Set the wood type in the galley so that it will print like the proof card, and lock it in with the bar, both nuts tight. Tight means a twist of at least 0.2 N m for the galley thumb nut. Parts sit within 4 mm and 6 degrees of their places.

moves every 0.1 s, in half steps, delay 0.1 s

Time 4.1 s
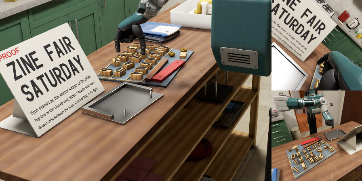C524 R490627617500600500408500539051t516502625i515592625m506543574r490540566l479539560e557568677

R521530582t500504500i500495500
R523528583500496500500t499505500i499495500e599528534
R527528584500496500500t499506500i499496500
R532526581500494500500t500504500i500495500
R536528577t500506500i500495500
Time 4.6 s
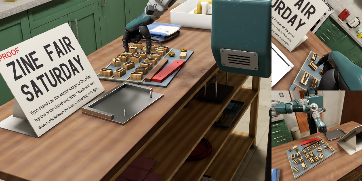C524 R496634638500600500406501535040t515509625i515585625m506543574r490540566l479539560e581575684

R543526575500496502500t500503500i500495500e605524506
R547526574502496502500t500505500i500495500
R550522572502494500500t500503500i500495500
R550520570t500503500i500495500
R550518570500496500500t500503500i500495500
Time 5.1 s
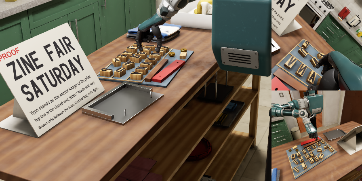C524 R508641657500600500405500531031t515514625i515577626m506543574r490540566l479539560e606581684

R553520569500496500500t500504500
R558518564500494500500t500504500
R561516560i500496500
R565514559500496500500t501512498i501487498m500500498r500500498l500500498
R569516560500496500500t500503500i500497500m500500499r499500500l501500500
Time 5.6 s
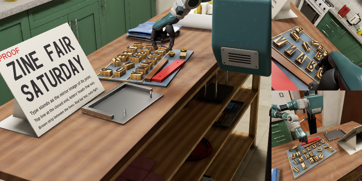C524 R522645674500600500404500527020t515521624i515569625m506543574r490540565l479539559e627586678

R570512556500494500500t500499500i500504500m500500501r500500501l500500501e574520459
R567508549m500500501l500500501
R559508541502496500500
R548508533
R536510522500498500500
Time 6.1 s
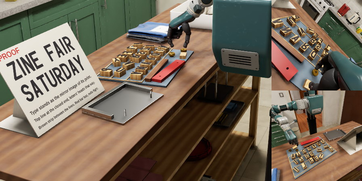C524 R538648687499600500403499523023t515521624i515573625m506543574r490540566l479539560e641589669

R524508513
R511514505
R502520498e500506498
R499518496500498498500
R498506498
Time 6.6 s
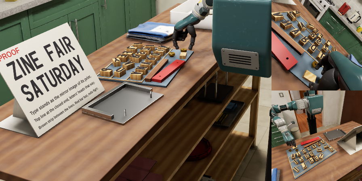C524 R541652689500600500403500523023t515521624i515573625m506543574r490540566l479539560e643590667

hold
hold
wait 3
R499498494
hold
hold
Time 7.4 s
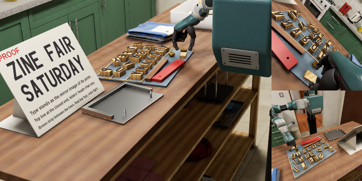C524 R541652688500600500402500522023t515521624i515573625m506543574r490540566l479539560e643590667

R500498498
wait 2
R500506498500502500500
R498514498
R498520500
R496520501502500500500
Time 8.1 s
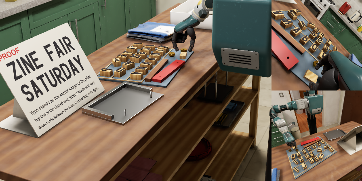C524 R540654689500600500403500523023t515521624i515573625m506543574r490540566l479539560e642589668

R498518500
R498516498
R501514496
R500510498
R500506498
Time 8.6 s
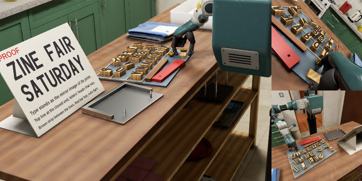C524 R540658689500600500403500523022t515521624i516572625m506543574r490540566l479539560e641589669

hold
Ri499502500
Rt500503500i499499500
Rt500505500i499497500
Rt500505500
Rt500504500i500496500
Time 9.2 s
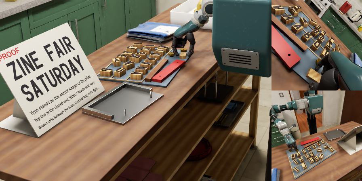C524 R540659689500600500403500523018t515524624i515570625m506543574r490540566l479539560e641589669

Rt500504500i500496500
Rt500504500i500496500
Rt500504500i500496500
Rt500504500i500496500
Rt500501500i500498500
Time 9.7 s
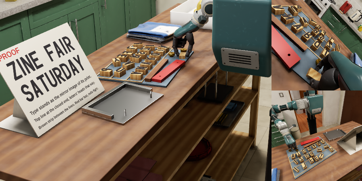C524 R540659689500600500403500523010t515529625i515566626m506543574r490540566l479539560e641589669

Rt500507498i501493498m500500499r500500498l500500499
Rt501512496i502488496m500500497r500500497l501500497
Rt501513496i502487496m500500497
Rt501514496i502487496m500500497r500500497l501501497
Rm500500497r500500497
R498496498m500500497r500500497l500500498
R498490498m500500497r500500497l500500498
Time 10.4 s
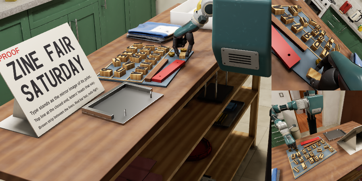C524 R540659689500600500403500523008t515530624i515564625m506543569r490540561l479540555e641589669

R499482496
R501476496m500500497r500501497l500501498
R503470497
R502464498m500500497l500501498
R499464494m500501498r499501499
